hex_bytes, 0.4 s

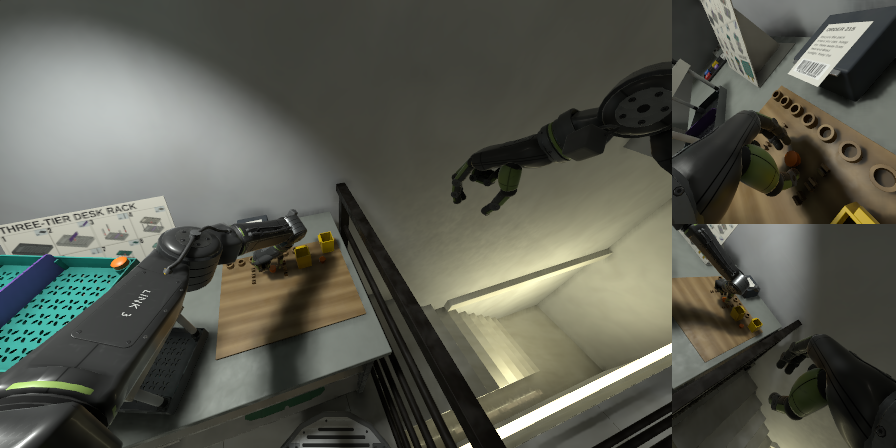R 265 266 344, 0 100 0, -64 0 77, 35, tips 15 22 124, 24 72 125, 6 72 125, -10 41 66, -21 39 59. L -230 646 474, 0 100 0, 100 0 -1, 35, tips 15 -22 124, 23 -72 125, 6 -72 125, -10 -40 66, -22 -39 59. Base. Head 0 43. Camera 688, 0 68 73, 100 0 0

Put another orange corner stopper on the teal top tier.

800800800800800800A198008008008008008008008008008008008008008008007F77FE868800800800A1C800800800800800800800800800800800800800800800800800800800800
